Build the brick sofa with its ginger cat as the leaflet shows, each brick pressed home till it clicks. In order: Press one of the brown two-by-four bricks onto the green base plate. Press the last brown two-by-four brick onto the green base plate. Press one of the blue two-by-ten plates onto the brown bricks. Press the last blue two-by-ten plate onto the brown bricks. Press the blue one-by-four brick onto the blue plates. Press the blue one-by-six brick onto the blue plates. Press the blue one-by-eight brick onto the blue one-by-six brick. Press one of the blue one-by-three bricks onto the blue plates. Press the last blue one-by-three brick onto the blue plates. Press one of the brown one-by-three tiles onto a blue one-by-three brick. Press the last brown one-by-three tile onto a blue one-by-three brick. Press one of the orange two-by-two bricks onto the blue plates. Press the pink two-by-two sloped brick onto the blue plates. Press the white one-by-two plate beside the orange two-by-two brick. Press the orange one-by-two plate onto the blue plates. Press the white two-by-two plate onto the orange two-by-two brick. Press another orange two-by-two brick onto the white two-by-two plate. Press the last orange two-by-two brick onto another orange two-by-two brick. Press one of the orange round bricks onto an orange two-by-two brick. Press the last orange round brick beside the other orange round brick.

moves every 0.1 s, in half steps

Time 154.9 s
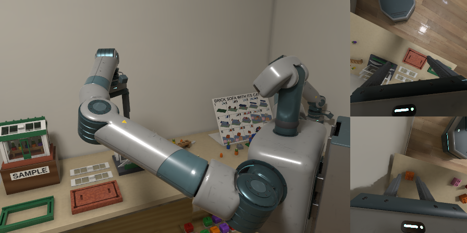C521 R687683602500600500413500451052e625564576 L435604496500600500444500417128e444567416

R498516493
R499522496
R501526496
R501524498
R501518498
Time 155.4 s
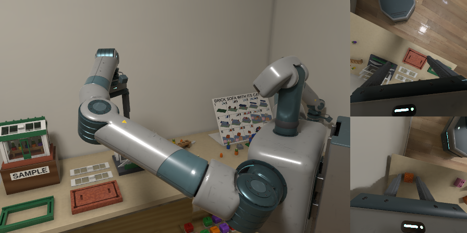C521 R687689601500600500411500454052e626567577 L435604496500600500444500417128e444567416

R501510498
hold
R501500498
hold
R501498498502500501460
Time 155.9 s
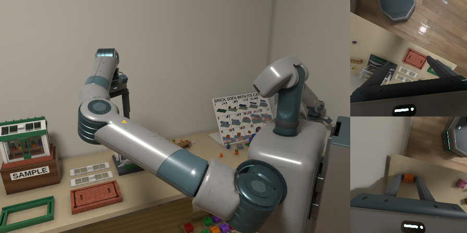C521 R687690601500600500411500454052e627568577 L435604496500600500444500417128e444567416

R501498498502500501460
R501498496500500500469
hold
hold
hold
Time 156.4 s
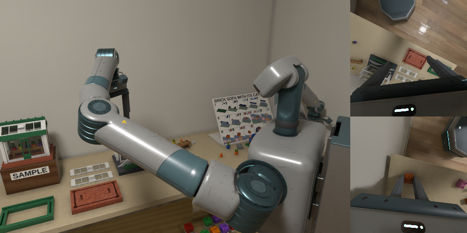C521 R687690601500600500411500454030e627568577 L435604496500600500444500417128e444567416

R501478498
R496458499
R475434507500504500500e463462492
R450422515500510500500
R427420523500512500500
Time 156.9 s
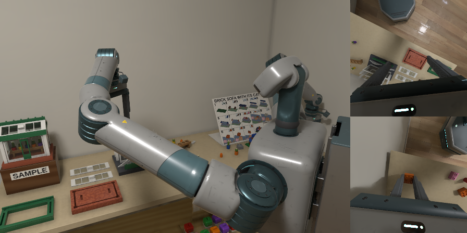C521 R682679603500600500410500457030e621562575 L435604496500600500444500417128e444567416

R413426527500512500500
R404440537
R398454544
R397468548e418494495
R392480550499498502500e423498495
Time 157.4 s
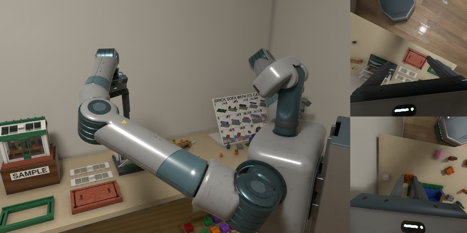C521 R659668613501600500408501461030e600556574 L435604496500600500444500417128e445567416

R392486550e424506497
R392488550499500502500e422512497
R398490546e428514496
R407494540e438516497
R429502530e454518500
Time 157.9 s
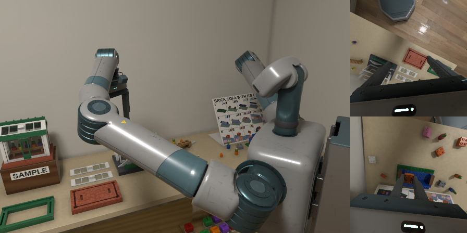C521 R636666624500600499408500460030e584557573 L435604496500600500444500417128e445567416

R453512520e472518503
R479516509502502501500
R491512502
R501506498
R501502498
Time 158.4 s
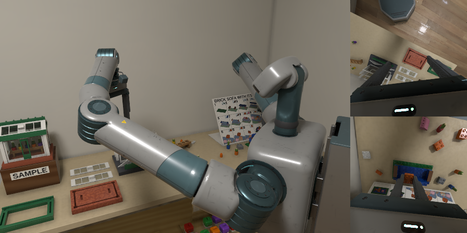C521 R632670626500600500408500461030e580560573 L435604496500600500444500417128e444567416

hold
hold
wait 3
R502498494
R502504492
R502520492
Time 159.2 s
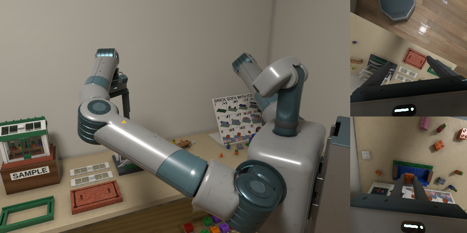C521 R632670626500600500408500461030e580560573 L435604496500600500444500417128e444567416

R501538496
R501546498
R501544498
R499532498
R499520496
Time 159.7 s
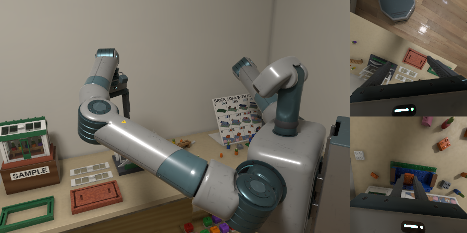C521 R632680625500600500408500461030e581565576 L435604496500600500444500417128e445567416

R498510499
R498504501
R499502504
R500502500
hold
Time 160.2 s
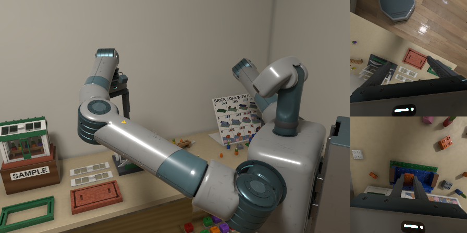C521 R632682626500600500408500461030e581567576 L435604496500600500444500417128e444567416

hold
hold
R501498498
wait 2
R501504498
R501510498e505506504
R501514498
R501518498
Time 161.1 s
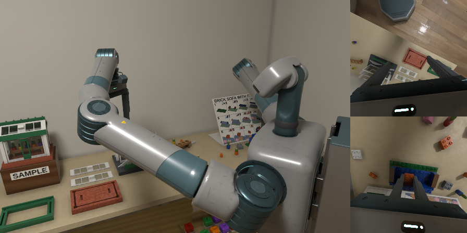C521 R632682626500600500408500461030e582567577 L435604495500600500444500417128e445567416

R501514498
hold
R501506498
R501500498
R501498498
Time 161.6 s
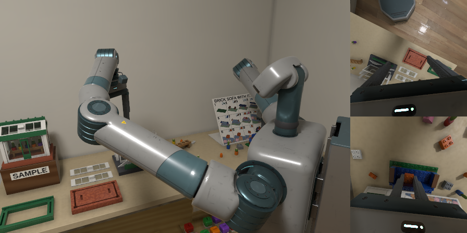C521 R632682626500600500408500461030e582567577 L435605496500600500444500417128e445567416

hold
hold
hold
R501498498500500500515
R501498498500500500505
hold
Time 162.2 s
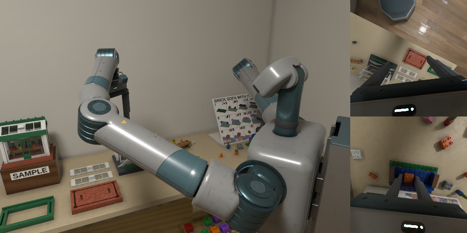C521 R632683626500600500408500461035e582567576 L435604496500600500444500417128e445567416

hold
R501484496
R501464496
R502440492500504500500
R502422484500514500500
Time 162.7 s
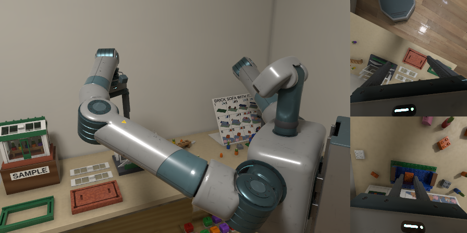C521 R632678626500600500408500462035e581564575 L435604496500600500444500417128e444567416

R505426474500524500500e481464478
R508446465500534500500e483470481
R510468457500542500500
R511482455499546502500
R511488455499546502516
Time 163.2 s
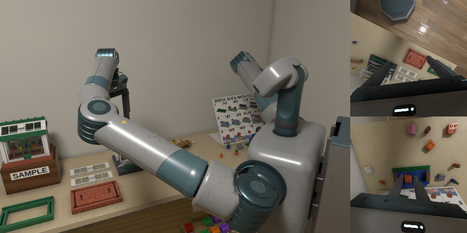C521 R633667619500600500401500488035e577557571 L435604496500600500444500417128e445567416

R511490453498544499500
R514494450498544499500
R515498448500546500500
R516502444500546500500e489498495
R517504440500546500500
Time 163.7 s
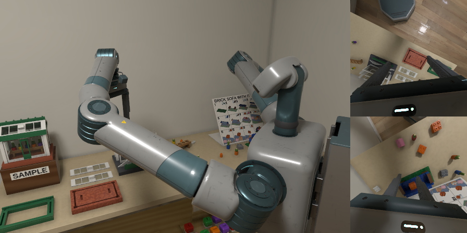C521 R636666608500600500403500523051e574557569 L435604496500600500444500417128e445567416

R518508437500544500500
R521510435500544500500
R521514435498544499500
R519516439498546499500
R517518440498546499500
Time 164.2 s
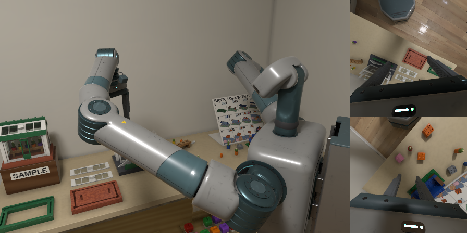C521 R640669594500600500417500556051e573557569 L435604496500600500444500417128e445567416

R513518446500546500500
R510518449500544500500e502510507
R509518455500544500500e502510507
R506520458500544500500
R503522461500546500500
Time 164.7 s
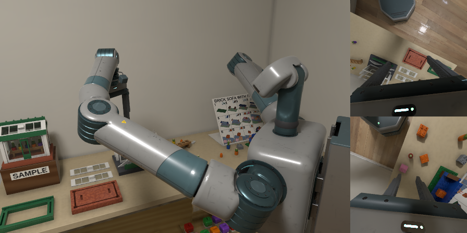C521 R643674584500600500442500581051e574559571 L435604496500600500444500417128e444566416

R502522463500544500500
R502522465500542500500
R502522470500536500500
R502526478500528500500
R502526484500518500500
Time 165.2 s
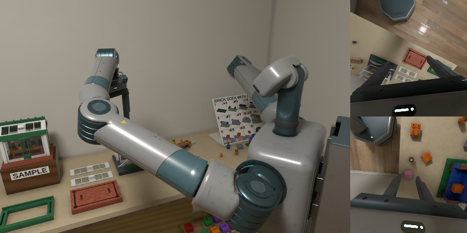C521 R643680577500600500469500595051e575563573 L435604496500600500444500417128e445566416

R500522492
R499514496
hold
hold
R501498498
hold
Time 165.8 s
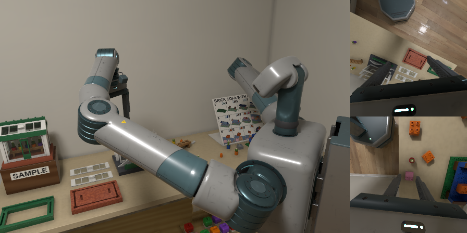C521 R643683576500600500473500596051e576565574 L435604496500600500444500417128e444566416

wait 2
R501498498500498500500
R502498501500494500500
R502502501500494500500
R502508501500494500500
R500516500
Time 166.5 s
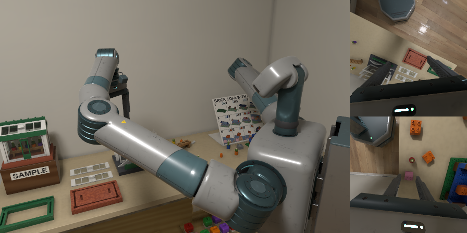C521 R643684577500600500470500595051e576566574 L435604496500600500444500417128e444566416

R500524500
R501526498
R501524496
R499518498
R501512498
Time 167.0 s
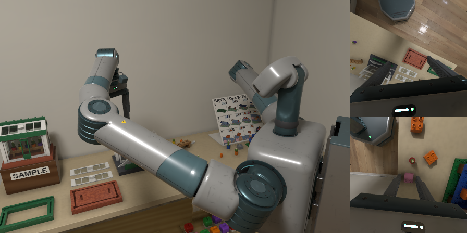C521 R643690577500600500469500595051e577569576 L435604496500600500444500417128e444567416

R501506498
hold
hold
R501498498500498500460
R501498498500498500460
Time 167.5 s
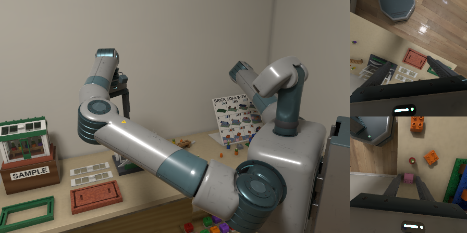C521 R643691577500600500469500595043e578570577 L435604496500600500444500417128e444567416

R501498498500500500460
R501498496500500500490
R501496496500500500490
R501496496500500500490
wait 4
R501478498e494486492
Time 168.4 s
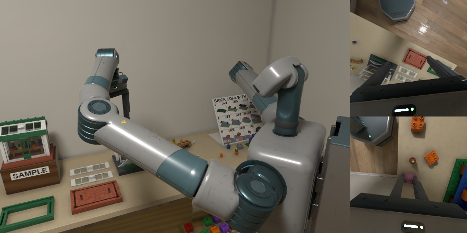C521 R643690577500600500468500595030e578570577 L435604496500600500444500417128e444567416

R498456499502498501500e488470484
R491428510502486501500e472456473
R484414520500472500500e460452466
R479412529500462500500
R479420531500458500500
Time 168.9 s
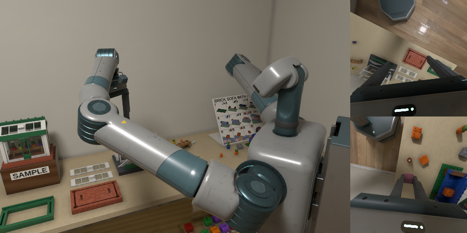C521 R640674581500600500452500588030e572560571 L435604496500600500444500417128e444567416

R483432531500458500500
R485446529500458500500
R489460526500458500500
R491468524500456500500
R494474521500456500500
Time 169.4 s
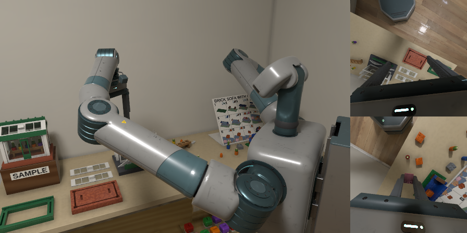C521 R637664588500600500426500567030e568554566 L435604496500600500444500417128e445567416

R496480522500458500500
R498486520500458500500e510484493
R498490522500458500500
R495492524502456501500
R490492526502456501500
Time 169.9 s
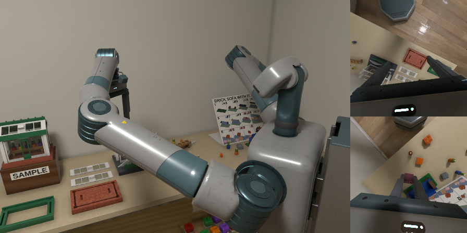C521 R636661593500600500408500538030e570550564 L435604496500600500444500417128e445567416

R487496532500458500500
R483498537500458500500
R480502540500458500500
R477502545502456501500
R473504551502456501500
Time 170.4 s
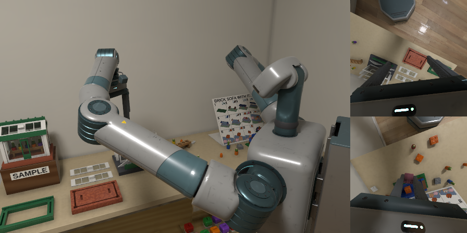C521 R632662603500600500400500505030e571550564 L435604496500600500444500417128e445567416

R470506554502458501500e500510506
R465510557500458500500e499514510
R462512560502458501500e499516510
R463512558502460501500e499520512
R466514553502462501500e501522513
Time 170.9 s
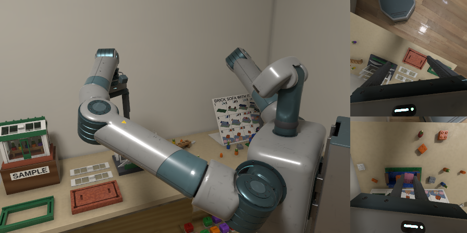C521 R624665616500600500404500473030e571553566 L435604496500600500444500417128e445567416

R474516540502472501500e501520513
R484520527502480501500
R492520512
R497514503
R498508499
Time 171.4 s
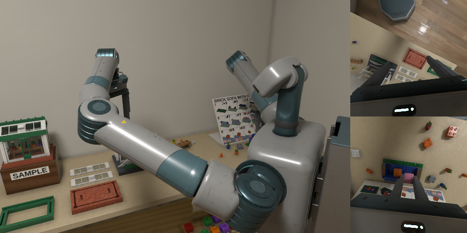C521 R621669621500600500408500462030e572556568 L435604496500600500444500417128e444567416

R499502498500500500500
R501500496
hold
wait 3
R501498496
R502504494
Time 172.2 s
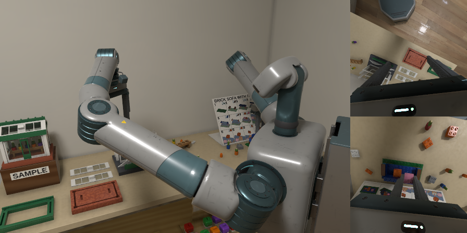C521 R621670621500600500408500461030e572557569 L435604496500600500444500417128e445567416

R502520494
R502538494
R501546496
R501542496
R501530498
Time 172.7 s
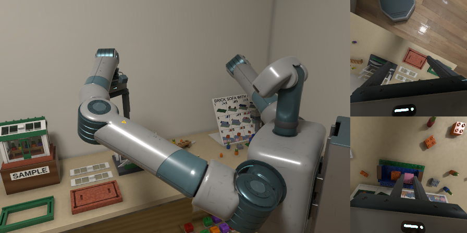C521 R621679621500600500408500461030e572561571 L435604496500600500444500417128e445567416

R501520498
R498510499e505508505
R497504503
R499502502
R500502500
